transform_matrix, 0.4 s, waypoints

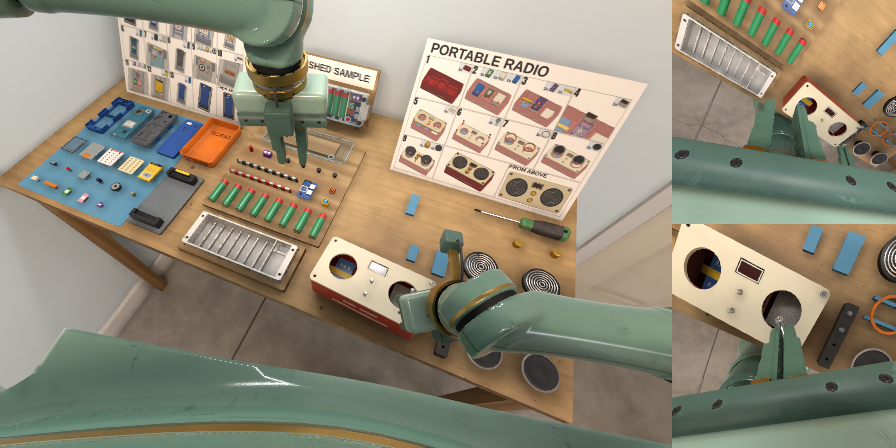R 298 -91 120, 34 16 -93, 38 -93 -2, 3. L 437 136 281, 0 0 -100, 14 -99 0, 21. Base. Camera 109 12 638, 52 9 -85, 17 -99 0
right matrix: 0.862 0.377 0.340 0.298 0.342 -0.926 0.160 -0.091 0.375 -0.022 -0.927 0.120; gripper: 0.003
left matrix: 0.991 0.137 0.003 0.437 0.137 -0.991 0.002 0.136 0.003 -0.001 -1.000 0.281; gripper: 0.021
base: 0.000 0.000 0.000

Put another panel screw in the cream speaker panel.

right matrix: 0.674 0.410 0.614 0.315 0.281 -0.912 0.300 -0.083 0.683 -0.030 -0.730 0.139; gripper: 0.000
left matrix: 1.000 -0.021 0.003 0.406 -0.021 -1.000 -0.002 0.066 0.003 0.002 -1.000 0.267
